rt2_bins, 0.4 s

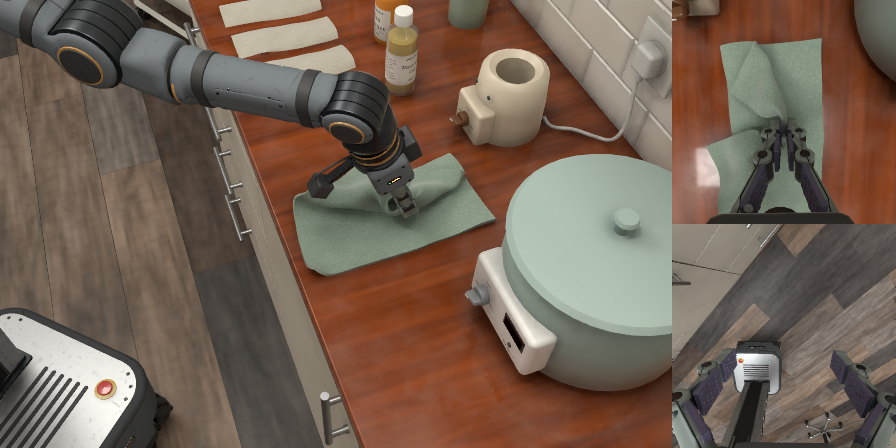R 641 -216 945, 0 0 -100, 0 -100 0, 106. L 717 352 923, 21 27 -94, 72 -69 -3, 5. Camera 916 -246 1707, -28 53 -80, 90 43 -3

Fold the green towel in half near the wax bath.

0 128 128 128 128 128 128 0 128 128 127 128 126 128 255
